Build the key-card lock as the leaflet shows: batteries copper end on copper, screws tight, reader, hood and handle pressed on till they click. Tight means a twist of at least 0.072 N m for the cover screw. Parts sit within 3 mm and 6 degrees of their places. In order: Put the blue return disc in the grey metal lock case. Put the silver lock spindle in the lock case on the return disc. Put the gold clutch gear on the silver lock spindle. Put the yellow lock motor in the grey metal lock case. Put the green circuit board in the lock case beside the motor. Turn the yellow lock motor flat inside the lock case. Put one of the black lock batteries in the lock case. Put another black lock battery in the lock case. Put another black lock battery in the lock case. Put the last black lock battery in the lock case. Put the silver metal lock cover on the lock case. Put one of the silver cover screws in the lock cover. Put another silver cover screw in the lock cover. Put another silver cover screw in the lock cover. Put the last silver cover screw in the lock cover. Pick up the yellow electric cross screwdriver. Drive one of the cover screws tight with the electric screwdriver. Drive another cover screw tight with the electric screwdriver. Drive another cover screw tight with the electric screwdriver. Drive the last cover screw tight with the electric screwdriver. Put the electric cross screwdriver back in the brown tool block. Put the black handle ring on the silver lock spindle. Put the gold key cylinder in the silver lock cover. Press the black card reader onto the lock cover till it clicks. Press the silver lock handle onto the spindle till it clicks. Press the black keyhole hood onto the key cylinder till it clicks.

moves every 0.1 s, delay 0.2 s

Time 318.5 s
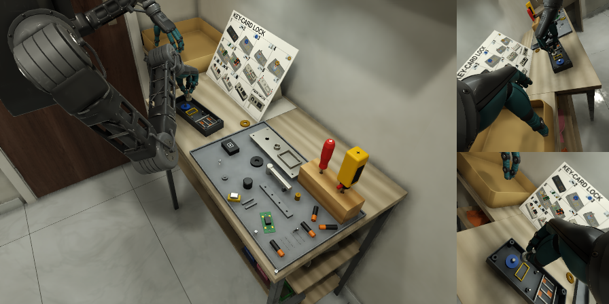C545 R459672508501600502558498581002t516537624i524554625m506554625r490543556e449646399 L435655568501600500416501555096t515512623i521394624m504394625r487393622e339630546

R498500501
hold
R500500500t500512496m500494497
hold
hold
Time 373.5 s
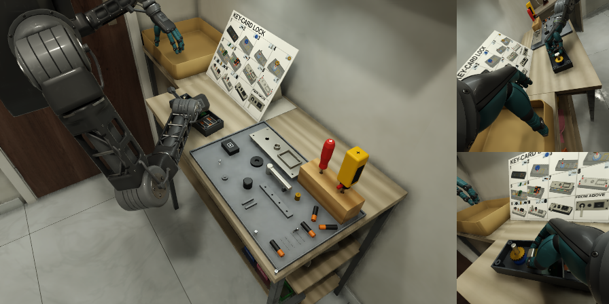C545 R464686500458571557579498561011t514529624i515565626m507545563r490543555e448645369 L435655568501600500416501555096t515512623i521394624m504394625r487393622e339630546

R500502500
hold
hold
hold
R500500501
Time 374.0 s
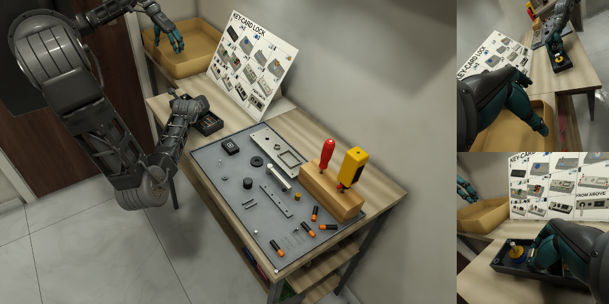C545 R464686500458571557579498561011t514529624i515565626m507545563r490543555e448645369 L435655568501600500416501555096t515512623i521394624m504394625r487393622e339630546

hold
hold
Rt501509498i502490497
Rt500503499i500497499
Rt500499500i500501500
Rt500497500i500503500
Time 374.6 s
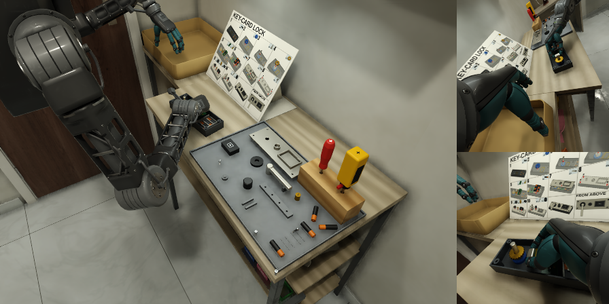C545 R464686500458571557579498561012t514528624i515566625m507545562r490543555e448645369 L435655568501600500416501555096t515512623i521394624m504394625r487393622e339630546

Rt500495500i500505500
hold
Ri500502500m500499504r500498503
Rm500498507r500499505
Rm500498507r500499506
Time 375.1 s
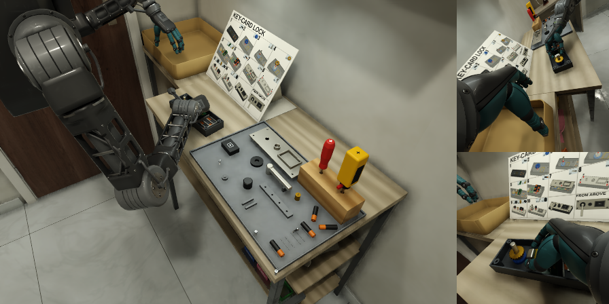C545 R464686500458571557579498561019t514523624i515571625m507544565r490542557e448645369 L435655568501600500416501555096t515512623i521394624m504394625r487393622e339630546

Rm500500506r500499506
Rt501500500m500501505r500499505
Rm500500502r500499504
Rm499501502
hold
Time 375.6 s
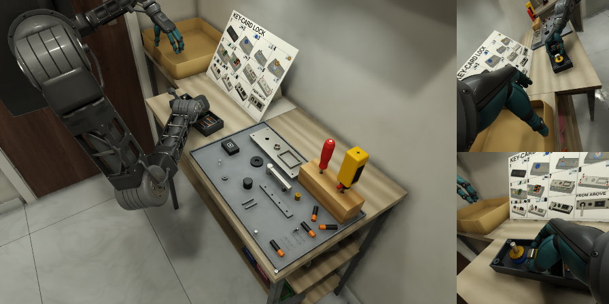C545 R464686500458571557579498561019t515523624i515571625m506543573r490540566e448645369 L435655568501600500416501555096t515512623i521394624m504394625r487393622e339630546

hold
R499499501494499496500i500499500
R498498503487498491500
R498497504485498489500
R498498503485499489500
R498498502484499489500
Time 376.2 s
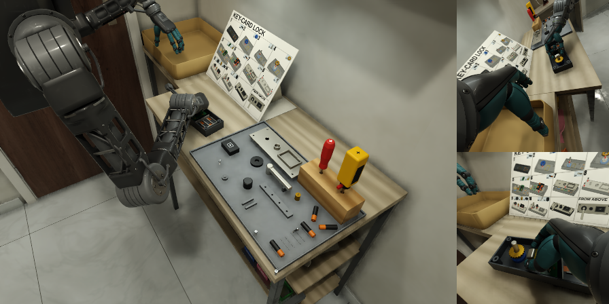C545 R464686501466584543578499563019t515523624i515571626m506544574r490540566e448646373 L435655568501600500416501555096t515512623i521394624m504394625r487393622e339630546

R498498503484499489500e506499522
R498498504485499488500
R499498503485499488500
R498499502485500488500
R498500503485500488500
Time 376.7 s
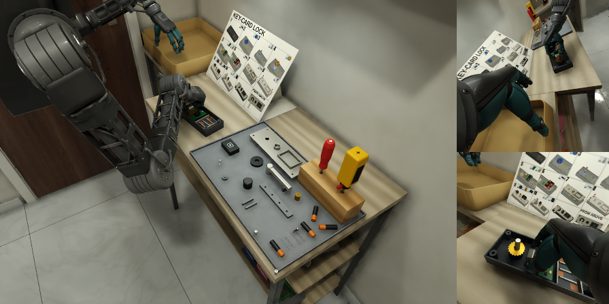C545 R464686501485597517577501564019t515523624i515571626m506544574r490540566e449646385 L435655568501600500416501555096t515512623i521394624m504394625r487393622e339630546

R497500503486500488500
R498500503486500487500
R498500503485500487500
R498500503486500488500
R498500502490500492500e503496519
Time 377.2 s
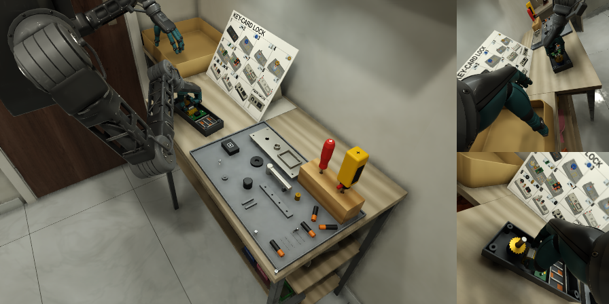C545 R463686501507599491577501564019t515523624i515571626m506544574r490540566e449646398 L435655568501600500416501555096t515512623i521394624m504394625r487393622e339630546

R499500501494500495500
hold
hold
hold
hold
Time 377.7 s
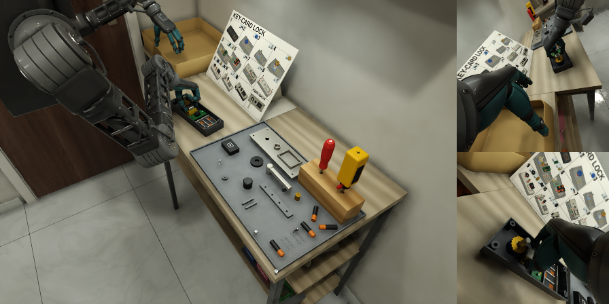C545 R463686502513598483577501564019t515523624i515571626m506544574r490540566e450644404 L435655568501600500416501555096t515512623i521394624m504394625r487393622e339630546

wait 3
R500501499
R500502498
hold
hold
Rt500504500i500494500
hold
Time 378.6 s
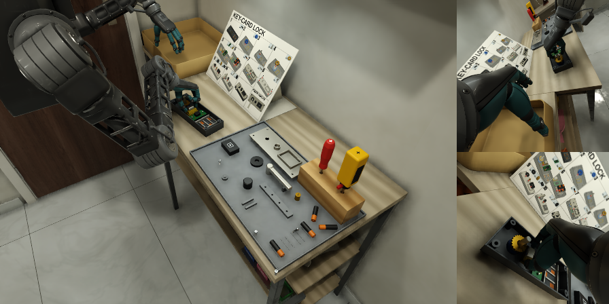C545 R463686501513598483577501564019t515523624i515571626m506544574r490540566e450645403 L435655568501600500416501555096t515512623i521394624m504394625r487393622e339630546

Rt500504500i500494500
Rt500504500i500494500
Rt500499500i501493500
Rt500505499i501493498r500500499
Rt501512497i502487496m500500497r500500497
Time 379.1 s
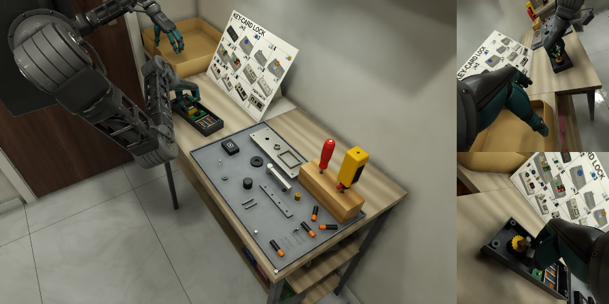C545 R463686501513598483577500564013t515526625i515564627m506544574r490540566e450644403 L435655568501600500416501555096t515512623i521394624m504394625r487393622e339630546

R499501499499500501500t501518495i502483494
Ri502483494m500500497r500500497
Rt502518495i503481493m500500497r500500497
Rm500500497r500500497
R499500499501500501500m500500497r500500497
R500498499506500505500
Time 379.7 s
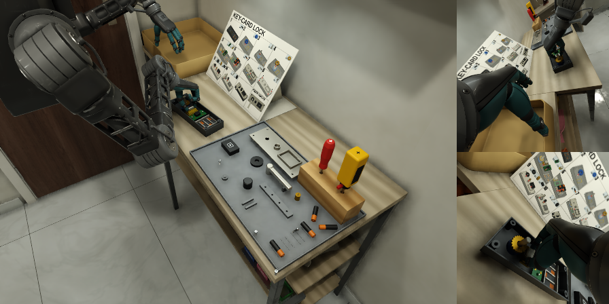C545 R463686501513598483577501564011t515528624i516564626m506544569r490541561e450644403 L435655568501600500416501555096t515512623i521394624m504394625r487393622e339630546

R501496498511500510500t501517495m500500497r500501497
R502496497513500512500
R503497496514500512500m500500497
R503498496514500512500m500500497r500501499
R503499495514500512500
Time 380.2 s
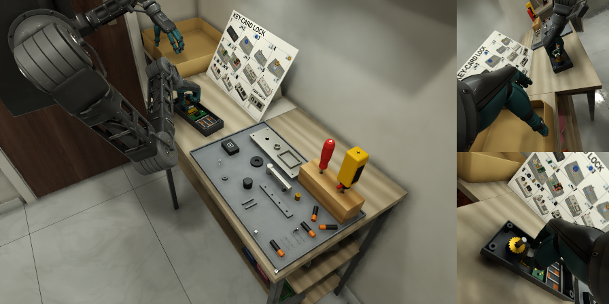C545 R464685501498600501577501564011t516529624i516564626m506544565r490541557e450646394 L435655568501600500416501555096t515512623i521394624m504394625r487393622e339630546

R502499497510500509500
R502500498506500505500
hold
hold
hold
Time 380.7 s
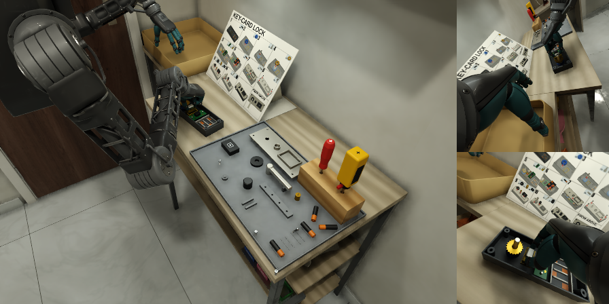C545 R464685500485597516576501564011t516528624i516564626m506544563r490542556e450646385 L435655568501600500416501555096t515512623i521394624m504394625r487393622e339630546

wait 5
R501500500
R501500500499499500500
hold
R501501500499499500500
R500503500
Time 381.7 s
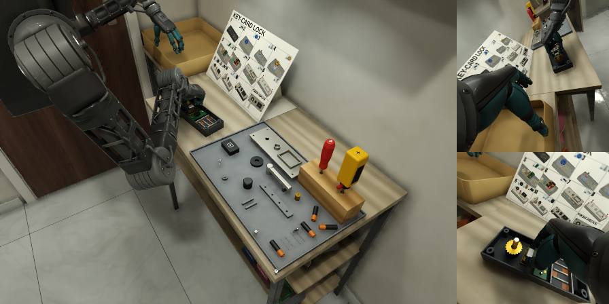C545 R465685500485598515576502565011t516528624i516564626m506544563r490542556e450646386 L435655568501600500416501555096t515512623i521394624m504394625r487393622e339630546

R500504500
R500503500
R499503500
R499503500
hold
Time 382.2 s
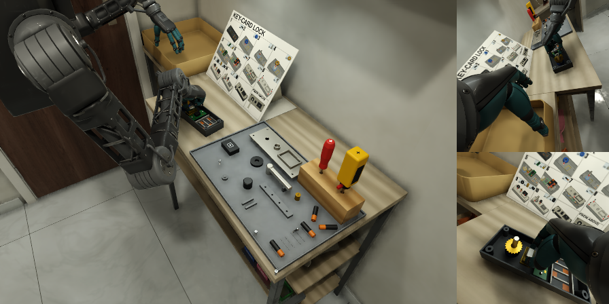C545 R465686500485598514576502565011t516529624i516564626m506544563r490542556e450646386 L435655568501600500416501555096t515512623i521394624m504394625r487393622e339630546

R500501499
hold
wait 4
R499500499
hold
hold
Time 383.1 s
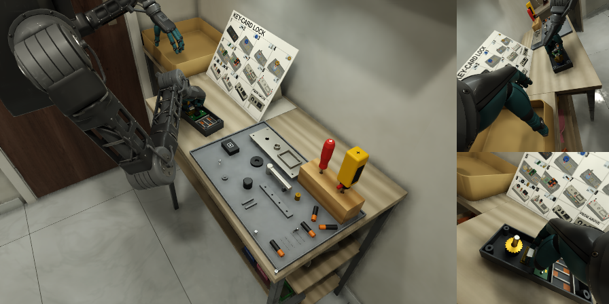C545 R465687500485598515576502565011t516529624i516564626m506544563r490542556e450646385 L435655568501600500416501555096t515512623i521394624m504394625r487393622e339630546

Rt501508498i501490497
Rt500499500i500499500
Rt500498500i500502500
Rt500496500i500504500
Rt500496500i500504500
Rt500498500
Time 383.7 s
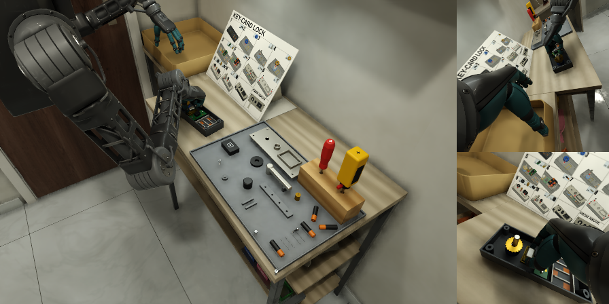C545 R465687499485598514576502565016t516525624i516568626m506544563r490542556e450646385 L435655568501600500416501555096t515512623i521394624m504394625r487393622e339630546

Ri500502500m500499505r500499504
Rm500499507r500498506
Ri500500499m500499507r500498506
Rm500500503r500499505
Rm500500502
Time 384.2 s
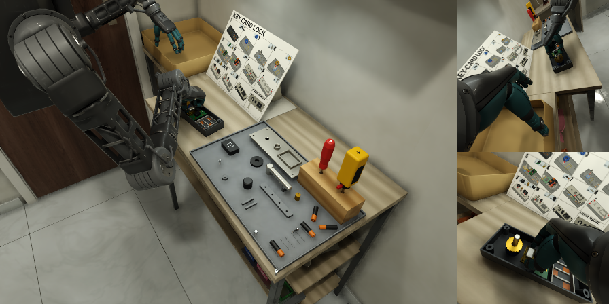C545 R465687499485598514576502565017t516524624i516571626m506543570r490540562e450646385 L435655568501600500416501555096t515512623i521394624m504394625r487393622e339630546

Rm500500502r500500502
Rm500500502
R500491500m500500502r500500501
R502475498m500501502
R509468490500503500500e510495495
R519475477499506499500t499500500
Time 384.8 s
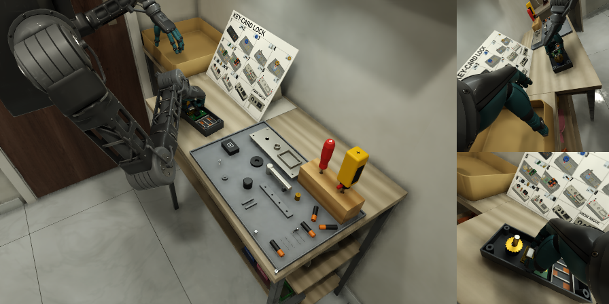C545 R465684499484598515576502565017t516524624i516570625m506543573r490540566e451646385 L435655568501600500416501555096t515512623i521394624m504394625r487393622e339630546

R527484465498509499500
R531488459498510499500
R532490458498511499500
R533491459498511499500
R533492459497511499500e508489471
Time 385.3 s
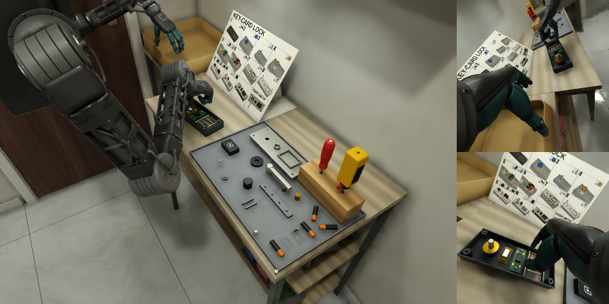C545 R477673484488598515584502555018t515524624i516570625m506544574r490540566e455643373 L435655568501600500416501555096t515512623i521394624m504394625r487393622e339630546

R533492458497511499500
R534492458497511498500
R533493458498511499500
R533495458498511499500
R534496458497511499500
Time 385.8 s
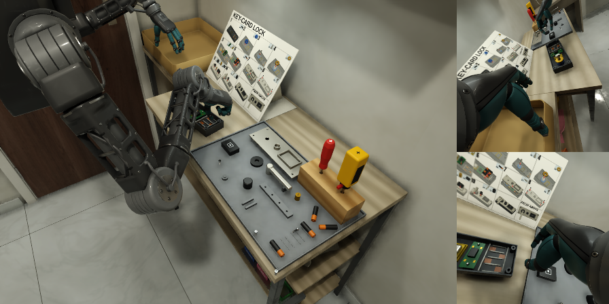C545 R495668462493599513593502537018t515524624i516570625m506544574r490540566e457637357 L435655568501600500416501555096t515512623i521394624m504394625r487393622e339630546

R534496458497511499500e505483475
R534496458498511499500
R534497458498511499500
R533498458497511500500
R533499458497511500500
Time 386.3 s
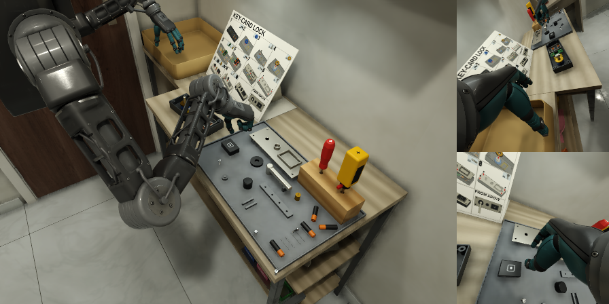C545 R514666437497600510599501515018t515524624i516570625m506544574r490540566e458629344 L435655568501600500416501555096t515512623i521394624m504394625r487393622e339630546

R534500458497511499500
R534501458498511499500
R534501458497511500500e503485486
R534502458497511500500
R535502457497511499500
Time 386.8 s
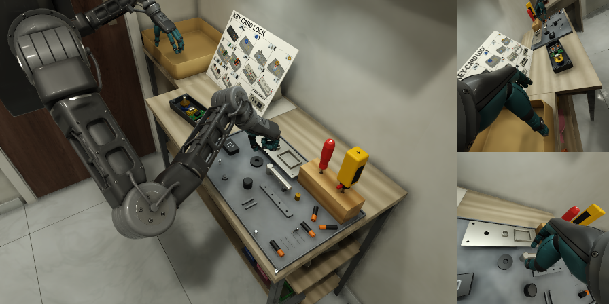C545 R530666417499600506600501497018t515524624i516570625m506544574r490540566e459621336 L435655568501600500416501555096t515512623i521394624m504394625r487393622e339630546

R534504457498511500500
R533504458498511500500
R534504459497511500500
R534505458497511500500
R530505463498509500500e507495501
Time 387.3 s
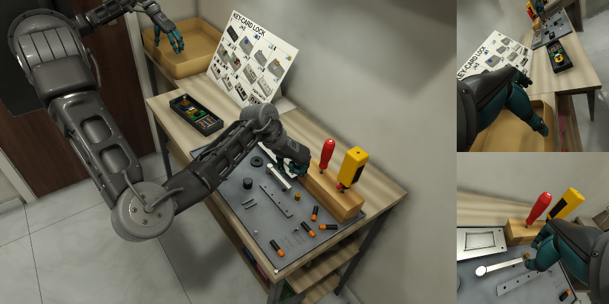C545 R550667392500600501597501475018t515524624i516570625m506544574r490540566e461617333 L435655568501600500416501555096t515512623i521394624m504394625r487393622e339630546

R523503472498507499500
R515502481498505499500
R508501490499503500500
R504501495
hold
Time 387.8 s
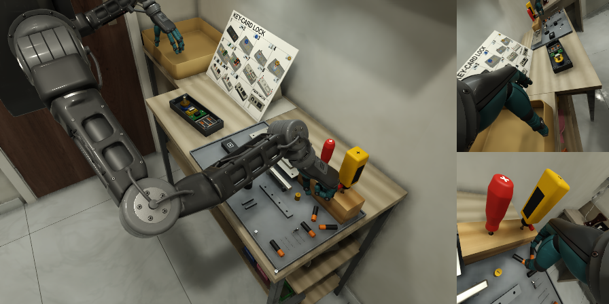C545 R560669379500600499593500464018t515524624i516570625m506544574r490540566e463616334 L435655568501600500416501555096t515512623i521394624m504394625r487393622e339630546

hold
hold
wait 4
Rt500499500i499501500m500500501
Rt500491502i500510502m499501510
Rt500479502i501522502m499512533
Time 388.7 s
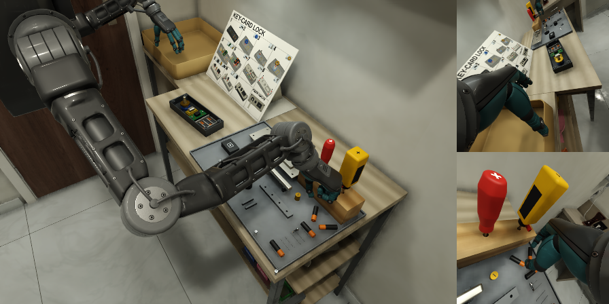C545 R561669378500600499593500464018t515524624i515571625m506544574r490540566e464616334 L435655568501600500416501555096t515512623i521394624m504394625r487393622e339630546

Rt500470500i505526500m499541547
Rt501473497i507520498m500554538
Ri505514497m501544516
Rt500493498i504507498m501526501
Rm501512499
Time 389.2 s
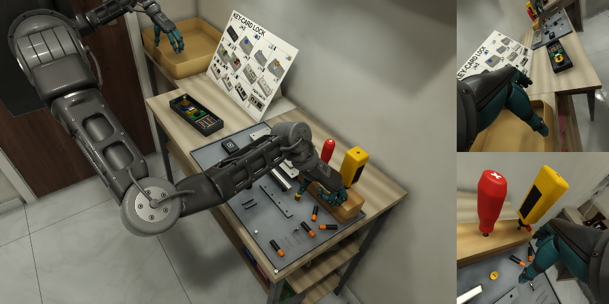C545 R561669378500600499593500464096t515489623i522604625m506598626r490540566e464616334 L435655568501600500416501555096t515512623i521394624m504394625r487393622e339630546

hold
R500504500t500511501i500488501m500488500
R500510500500501500500t500517502m500488500
R500515500t500515501i500488500m500489500
R500517501t500512500i500490500m500488500
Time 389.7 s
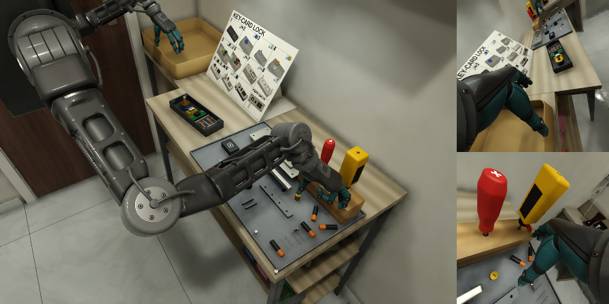C545 R561671378499600499593500463082t515498624i523595626m506596625r490540566e463617335 L435655568501600500416501555096t515512623i521394624m504394625r487393622e339630546

R500518501t500511500i500489500m500488500
R501517500t500513500i500489500m500488500
R501516500t500511500i500489500m500488500
R500517500501501500500t500509500i500488500m500488500
R500518500t500509500i500488500m500488500
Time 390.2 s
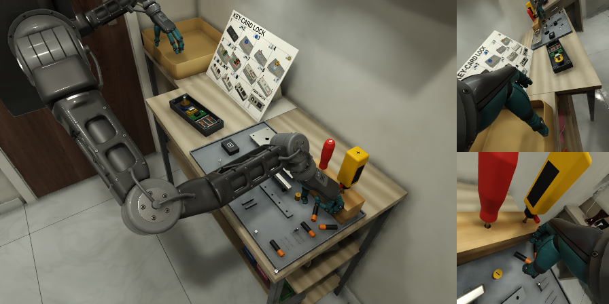C545 R561680378499600499593500463046t515517625i524578626m506578626r490540566e463620338 L435655568501600500416501555096t515512623i521394624m504394625r487393622e339630546

R500518500t500508500i500494500m500494500
R500514501t500504500i500496500m500496500
R500508500t500501499i500497499m500498499
Rt500505498i500495499m500496499r500500499
R500501500t500501500i500499500m501500500r500500501
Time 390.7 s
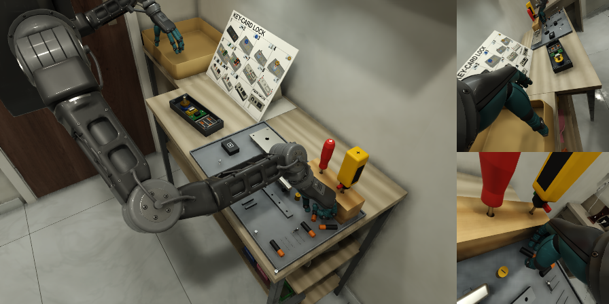C545 R561687378499600499593500462024t515526624i524566625m506566625r490540566e462623340 L435655568501600500416501555096t515512623i521394624m504394625r487393622e339630546

Rt500503500i500497500m500496500r500500501
Rt500502501i500496501m500496501
Rt500504500i500496500m500495500
Rt500504500i500495500m500495500
Rt500504500i500494500m500494500
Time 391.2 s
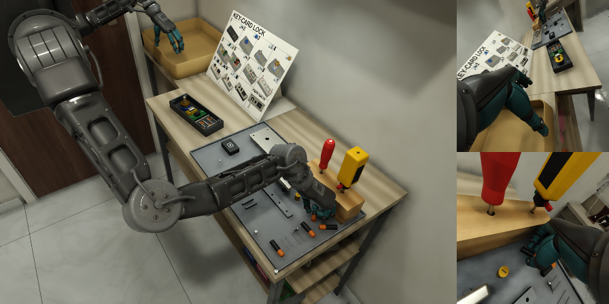C545 R561688379499600499593500462015t515531624i524561626m506561626r490540567e462623340 L435655568501600500416501555096t515512623i521394624m504394625r487393622e339630546

Rt500504500i500495500m500495500
Rt500499500i500494500m500499500
Rt500504499i500498499m500498499r500500499
Rt501509497i499497498m500497498r500500497
Rt501513496i499496498m500495497
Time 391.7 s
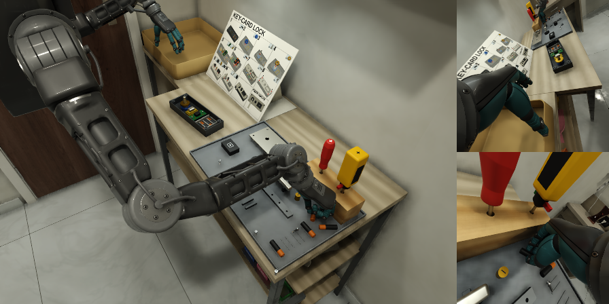C545 R561687378500600499593500462008t515533624i524555626m506556625r490540566e462623340 L435655568501600500416501555096t515512623i521394624m504394625r487393622e339630546

Rt501508498i499497499m500497499r500500497
Rt501506499r500500497
Rr500500497
Rr500501498
hold
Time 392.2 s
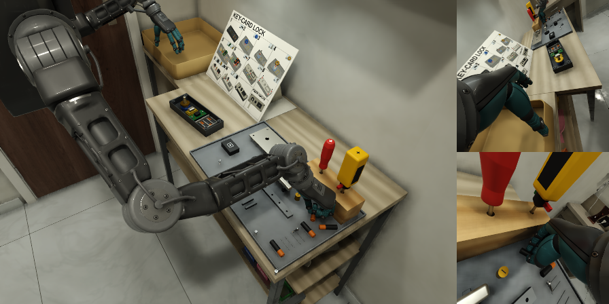C545 R561687379499600499593500462006t515534624i524556626m507556625r490540561e462623340 L435655568501600500416501555096t515512623i521394624m504394625r487393622e339630546

R500496500
R500490500
R500481499t500506498i500496499m499496498r500501499
R500474499t500504499i500497499e503488491
R501477500t500504499m500497499r500501499
R501486500t499499502i500499501m500498502r500498507
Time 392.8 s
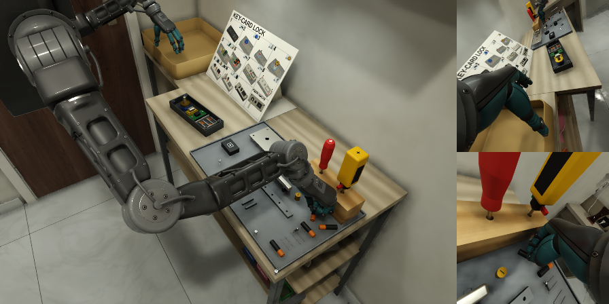C545 R561682378500600500593500462000t516540623i523552625m506552624r490542560e462620338 L435655568501600500416501555096t515512623i521394624m504394625r487393622e339630546

R500494501500500500500t499500502i500499501r500498507
Rt499501501
Rt500502499m500499499
Rt500507498i499496499m500497498r500500499
Rt501511496i499494498m500495497r500500497
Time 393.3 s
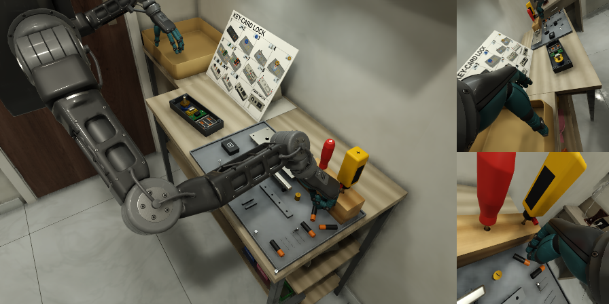C545 R561676379500600499593500462000t515541624i524551626m506550625r490540566e463619337 L435655568501600500416501555096t515512623i521394624m504394625r487393622e339630546

Rt501511496i499494498
Rr500500497
Rr500500497
Rr500500497
Ri498495498r500500497
R499501500
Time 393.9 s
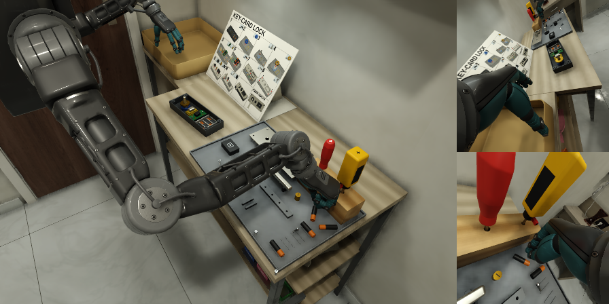C545 R561676379500600499593500462000t515543624i524550625m506550625r490540561e463619337 L435655568501600500416501555096t515512623i521394624m504394625r487393622e339630546

R499507500t500504498i499500499m500501499r500500501
R499513500500499500500t500493500i501509500m500510500r500500504
R498517500t500486501i501514501m501515501r500500506
R498517500500499500500t500485501i501513500m500514501r500500505
R499517500500499500500i499508500
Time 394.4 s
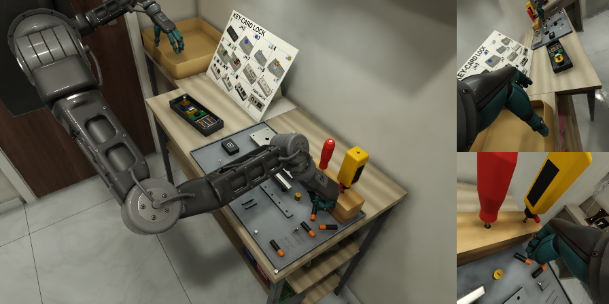C545 R561680379500600499593500463000t515540623i524555625m507556624r490540562e462620338 L435655568501600500416501555096t515512623i521394624m504394625r487393622e339630546

R500516501
R500513501
R500509500i500501500
hold
hold
